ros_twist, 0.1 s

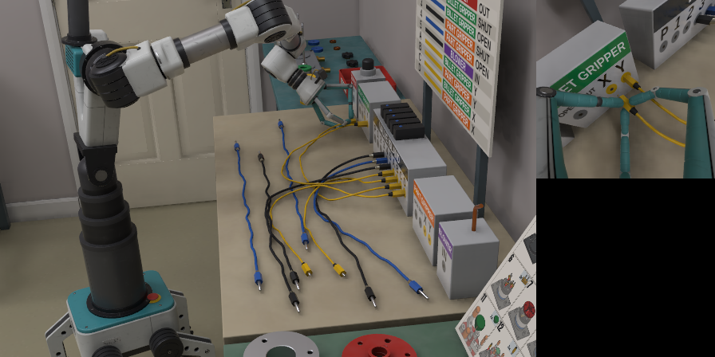R 730 -162 33, 58 -54 -61, -78 -13 -62, 12, tips 0 -10 165, 13 6 166, -11 5 166. Base. Camera -250 -1906 877, 33 83 -45, 91 -40 -6

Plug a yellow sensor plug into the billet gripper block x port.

twist: {linear: {x: 0.007, y: -0.004, z: -0.007}, angular: {x: -0.01, y: -0.03, z: -0.03}}
gripper: {position: 0.000}
thumb: {thumb_x: 0.000, thumb_y: 0.000, thumb_z: 0.000}
index: {index_x: 0.010, index_y: 0.010, index_z: 0.010}
middle: {middle_x: 0.000, middle_y: 0.000, middle_z: 0.000}
cmd_vel: {linear: {x: 0.000, y: 0.000}, angular: {z: 0.00}}
